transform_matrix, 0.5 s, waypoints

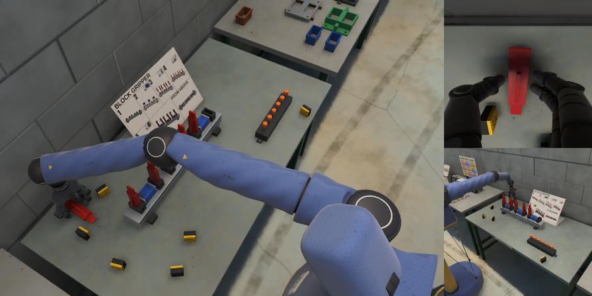R 1026 -31 24, 0 1 -100, -7 -100 -1, 51, tips 0 -37 177, 15 36 179, -15 36 178. Base. Camera 198 259 1379, 28 -50 -82, -87 -49 0
matrix: 0.998 -0.067 0.004 1.026 -0.067 -0.998 0.009 -0.031 0.003 -0.009 -1.000 0.024; gripper: 0.051; thumb: 0.000 -0.037 0.177; index: 0.015 0.036 0.179; middle: -0.015 0.036 0.178
base: 0.000 0.000 0.000

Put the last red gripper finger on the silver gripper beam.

matrix: 0.998 -0.067 0.003 0.996 -0.067 -0.998 0.009 -0.030 0.003 -0.009 -1.000 0.058; gripper: 0.067; thumb: 0.000 -0.046 0.177; index: 0.015 0.044 0.179; middle: -0.015 0.044 0.178
